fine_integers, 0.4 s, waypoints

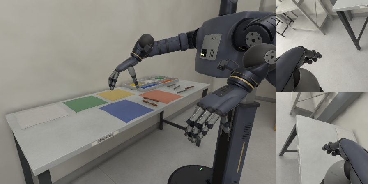R 537 1 1031, 0 0 -100, 100 0 0, 96, tips 15 -12 123, 21 106 124, 4 106 125, -13 107 122, -28 104 102. L 351 357 985, 0 0 -100, -100 0 0, 96, tips 15 12 123, 21 -106 124, 4 -106 125, -13 -107 122, -28 -104 102. Base. Camera 617 685 1211, -20 -94 -29, -98 20 0
53741,116,103056,-22205,-22205,29,9600,1494,-1196,12309,2112,10563,12425,395,10617,12531,-1255,10667,12163,-2816,10435,10224,35072,35750,98532,22198,-22205,-24,9600,1502,1198,12309,2112,-10566,12424,401,-10619,12530,-1257,-10691,12154,-2817,-10436,10223,0,0,0

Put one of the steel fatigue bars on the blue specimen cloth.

53599,124,103136,-22214,-22214,4,9600,1493,-1193,12310,2113,10562,12425,394,10616,12531,-1256,10666,12164,-2816,10434,10224,34926,35785,98618,22213,-22214,0,9600,1502,1198,12309,2112,-10566,12424,401,-10620,12530,-1257,-10690,12154,-2817,-10436,10223,5923,4,18
